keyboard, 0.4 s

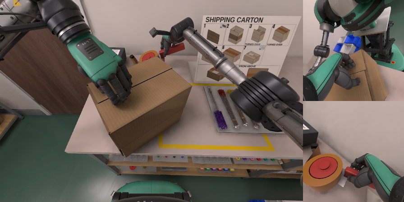R 71 370 617, -7 98 17, -11 -18 98, 16, tips 17 30 125, 25 61 125, 4 60 125, -12 59 122, -26 58 109. L -111 248 213, 3 100 7, -76 -2 65, 40, tips 15 -20 124, 21 -75 125, 4 -76 125, -13 -77 121, -28 -79 109. Base. Head 0 45. Camera 1288, 0 79 61, 100 0 0

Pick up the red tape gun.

R> d10 r29 s1 i1 q5 l10 x15 L> z2
